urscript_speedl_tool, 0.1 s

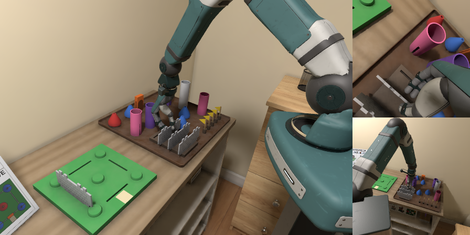R 15 499 762, 47 83 -30, -69 56 46, 21, tips 15 28 124, 21 64 125, 4 65 125. Base. Camera 557, 4 51 86, 100 -9 0

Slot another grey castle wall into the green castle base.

speedl(in_tool([0.000, 0.000, 0.000, 0.00, 0.00, 0.00]), a=5)
rq_move(218)
set_thumb([0.000, 0.000, 0.000])
set_index([0.000, -0.012, 0.000])
set_middle([0.000, -0.010, 0.000])
set_base([0.000, 0.000, 0.00])
